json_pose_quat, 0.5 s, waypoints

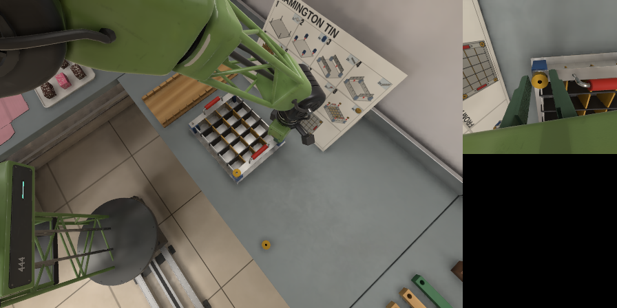R 969 77 918, 0 0 -100, -84 -55 0, 31. Base. Camera 781 -144 1556, 3 32 -95, 95 -30 -7
{"arm": {"position": [0.969, 0.077, 0.918], "rotation": [0.002, -0.880, 0.474, 0.002], "gripper": 0.031}, "base": [0.000, 0.000, 0.000]}

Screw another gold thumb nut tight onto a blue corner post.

{"arm": {"position": [0.968, 0.077, 0.917], "rotation": [0.001, -0.977, 0.213, 0.000]}}
